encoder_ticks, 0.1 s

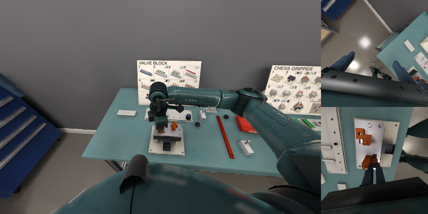R joints 71 26 -81 107 -106 96 -14, 398 -60 962, 0 -1 -100, -100 -6 0, 9. L joints -3 119 17 111 -69 81 -133, 403 400 1210, 24 8 -97, 34 -94 0, 110. Torso joints 465. Base. Head -10 45. Camera 109 -15 1396, 70 -12 -71, -17 -98 0
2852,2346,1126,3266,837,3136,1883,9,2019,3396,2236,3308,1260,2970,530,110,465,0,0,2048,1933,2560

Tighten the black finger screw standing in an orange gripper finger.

2837,2346,1144,3265,828,3143,2064,23,2020,3396,2236,3307,1259,2970,529,110,465,0,0,2048,1934,2560
